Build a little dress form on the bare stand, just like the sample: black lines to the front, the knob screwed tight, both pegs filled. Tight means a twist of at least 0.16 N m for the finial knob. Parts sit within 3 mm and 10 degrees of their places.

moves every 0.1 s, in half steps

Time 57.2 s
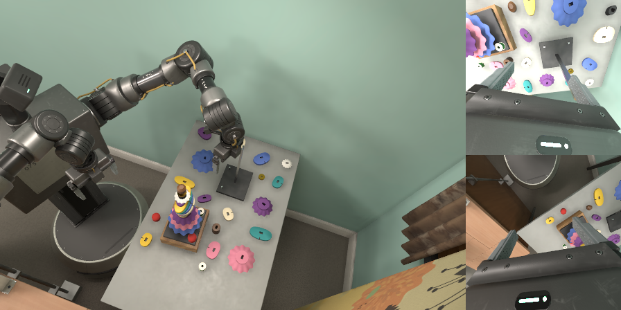C557 R414721358500600500565500576110e378651307 L516741396500600500565500576110e484668448

hold
L494504504500498502500
L476516515498496512500e497500518
L451530531495490524500e493498538
L437534538495488532500e491498546
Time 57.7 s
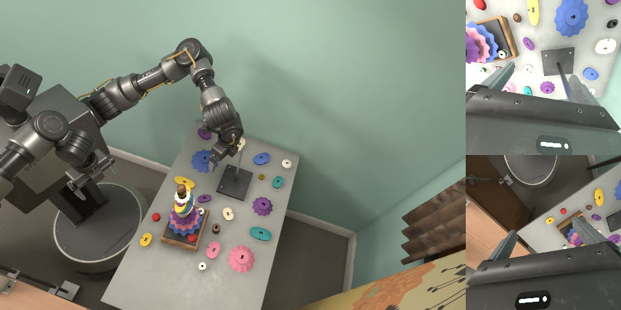C557 R414721358500600500565500576110e378651307 L510745400490599498561508579110e483668452

L447526532497490526500e493500536
L472512515
hold
hold
hold
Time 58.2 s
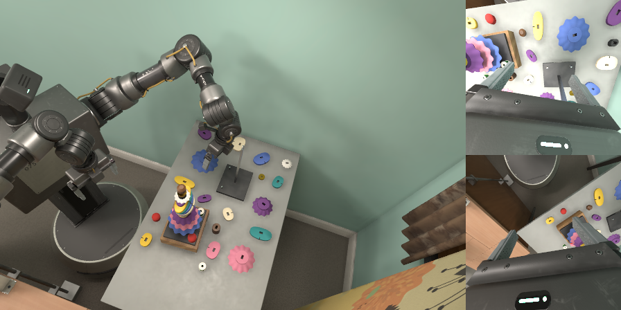C557 R414721358500600500565500576110e378651307 L505747403481598497558513580110e482668456

hold
R500498500 L500498502
R498492500e500492500 L500492500e500492500
R498484500e500484500 L500484500e500484500
R498474500e500474500 L500474500e500474500
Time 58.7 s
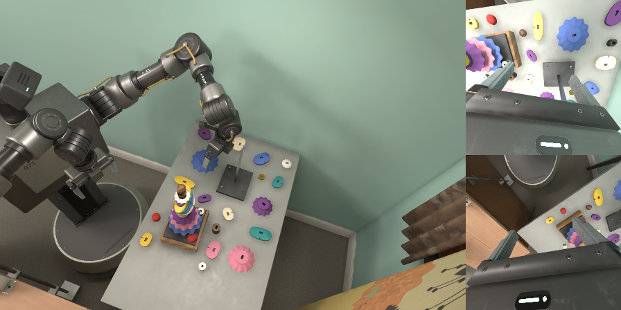C557 R414719358500600500565500576110e377649307 L505745403481598497558513580110e482667456

R500468500e500468500 L498468500e500468500
R500460500e500460500 L498460500e500460500
R500454500e500456500 L500454500e500456500
R500446500e496450502 L500446500e498450498
R500444500e496448504 L500444500e498450498
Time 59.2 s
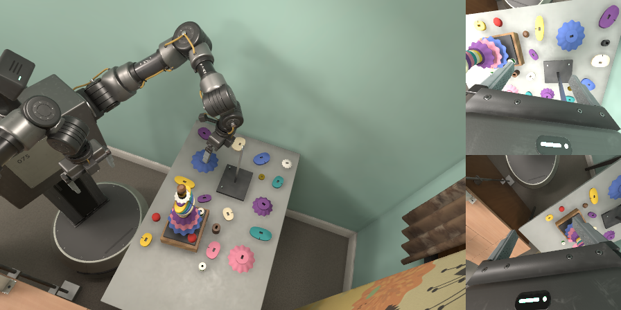C557 R414709358500600500565500576110e377639307 L505736403481598497558513580110e482657456

R498448500e496450502 L498448500e498452498
R498454500e500454500 L500452500e500454500
R500456500e502456498 L500456500e500454500
R500456500e502456498 L500456500e500456500
R500454500e500454500 L500456500e500456500
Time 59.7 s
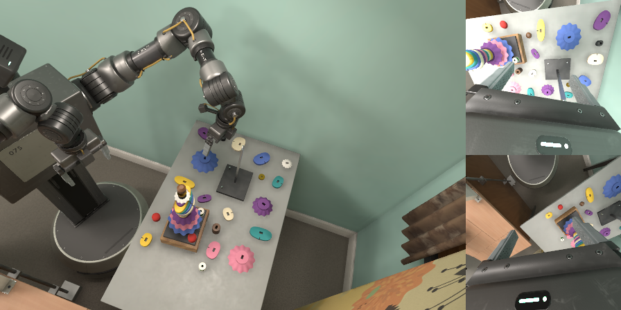C557 R414697358500600500565500576110e377628307 L505724403481598497558513580110e482645456

R498456500e500454500 L500454500e500456500
R498454500e500454500 L500454500e500454500
R498456500e500456498 L498456500e500456500
R500456500e500456500 L500456500e500456500
R500460500e502458500 L500458500e500458500
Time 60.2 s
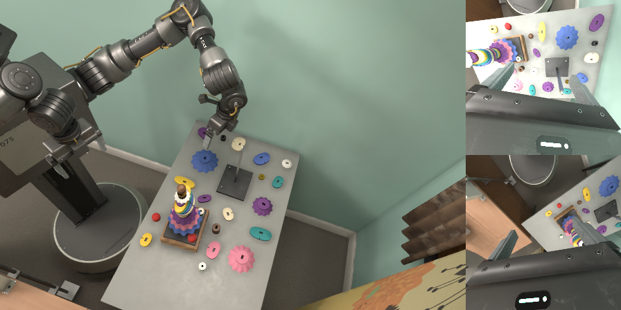C557 R414685358500600500565500576110e377616307 L505711403481598497558513580110e482634456

R500454500e500456500 L500454500e500456500
R500454500e500454500 L498454500e500454500
R500456500e500454500 L498456500e500454500
R498454498e500454500 L500454500e500454500
R500454500e500454500 L500454500e500454500
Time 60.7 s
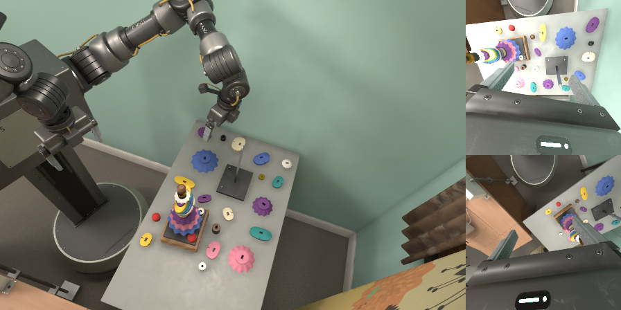C557 R414674358500600500565500576110e377605307 L505700403481598497558513580110e482623456

R500452500e500454500 L500452498e500454498
R500456500e500456500 L500456500e500456500
R498456500e500456498 L500456500e500456500
R498456500e500456500 L498456500e500456500
R500454500e500456500 L498454500e500456500
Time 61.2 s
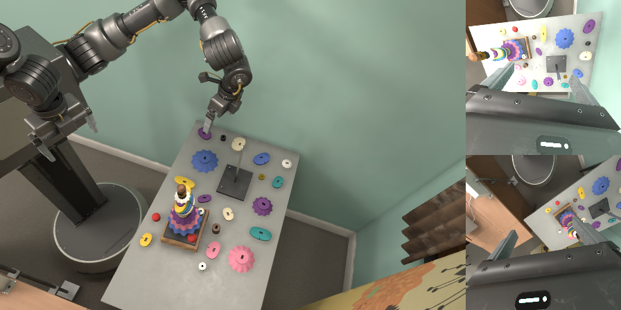C557 R414663358500600500565500576110e377594307 L505689403481598497558513580110e482612456

R500454500e500456500 L500454500e500456500
R500456500e500456500 L500454500e500456500
R500458500e500456500 L500456500e500456500
R500458500e500456500 L500456500e500456500
R498456500e500456500 L500456500e500456500
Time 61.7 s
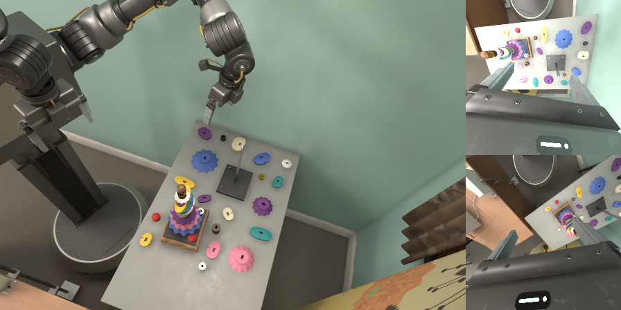C557 R414653358500600500565500576110e377583307 L505679403481598497558513580110e482601456

R498458500e500458498 L498458500e500458500
R498456500e500458500 L498458500e500458500
R500456500e500456500 L500458500e500458500
R500458500e502458498 L500458500e502458500
R500466500e504460496 L500464500e504460500
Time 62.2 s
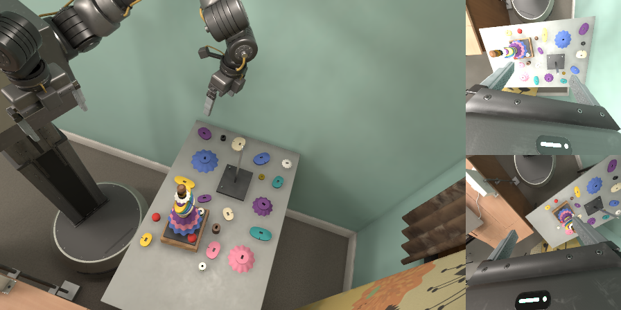C557 R414641358500600500565500576110e377573307 L505668403481598497558513580110e482590456

R500472500e506468496 L500472500e504466500
R500480498e504476498 L500480500e502476500
R500490498 Le500488500
hold
hold
L498496498
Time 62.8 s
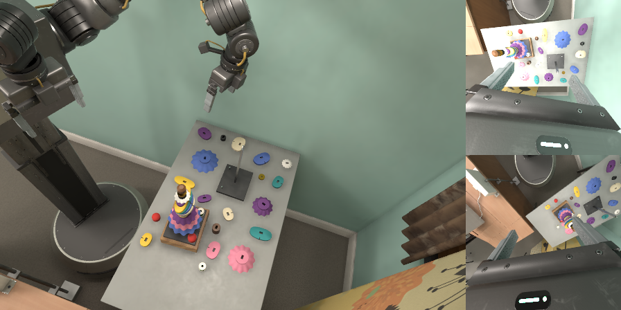C557 R414638358500600500565500576110e378568307 L505665403481598497558513580110e482585456

hold
hold
hold
R500498500 L500500498500500502500
L498504496500502502500
L496512492500504504500
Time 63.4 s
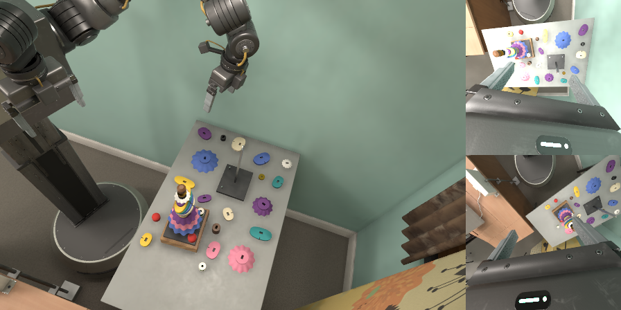C557 R414638358500600500565500576110e378568307 L505664403481598497558514580110e482585456

L492518486498504504500
L489524480498506506500e516522488
L487532476498506508500e520530485
L483538471498508510500e523536481
L479544467496508512500e523538479
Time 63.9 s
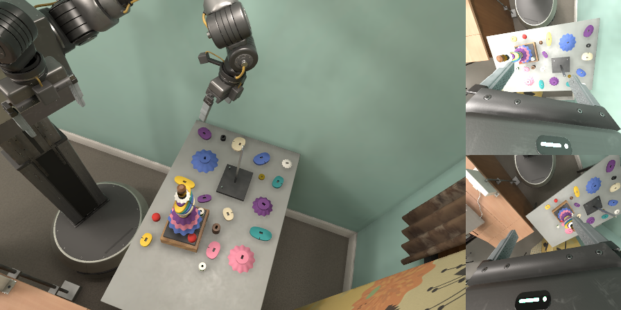C557 R414638358500600500565500576110e378568307 L502671398475597497561519577110e486591452

L475550463496510514500e525546477
L469556463496510516500e527552475
L463560461493512518500e527558475
L459564459491510518500e527566477
L455568459491510520500e525572477
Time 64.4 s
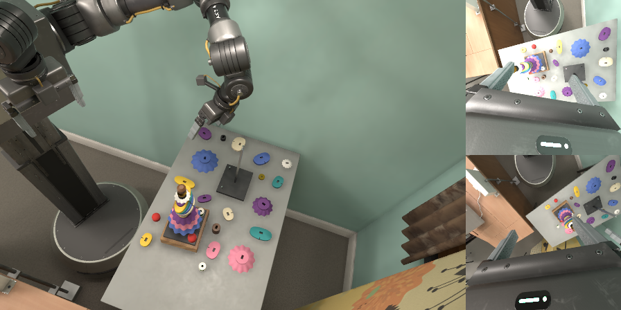C557 R414638358500600500565500576110e378568307 L495684389463593496565529571110e493604446

L451572461491508522500e525584479
L445572462489508524500e521586481
L441574464489506526500e518592487
L437574466487506526500e512594488
L435574468487504528500e510600490
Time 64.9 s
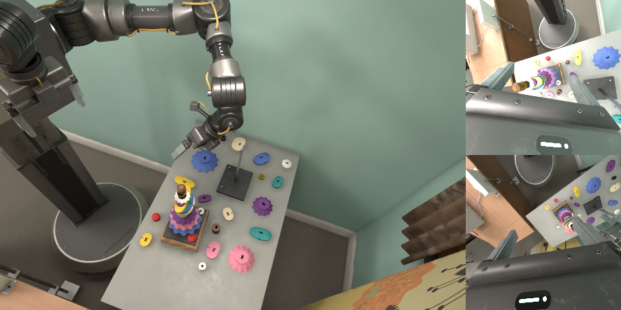C557 R414638358500600500565500576110e378568307 L480704379443582492561549563110e497625441

L431572472487500528500e504602498
L431568476487498528500e498606504
L431566480487496528500e492608508
L432564484487494528500e486606514
L434562488487490528500e481600519
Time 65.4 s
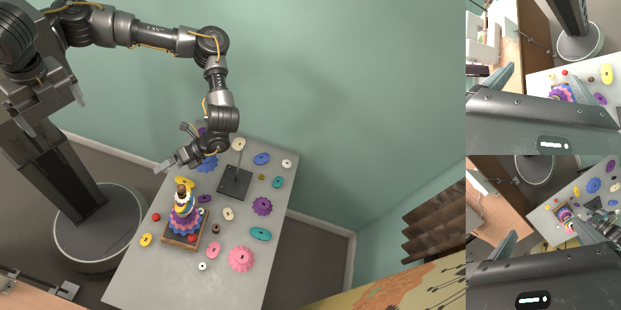C557 R414638358500600500565500576110e378568307 L463721373426565483546568557110e496651441

L436558494489488528500e473600527
L438556498489488528500e467598529
L442554500491486526500e463592533
L446550504491484524500e461584537
L450548509493482522500e457580541
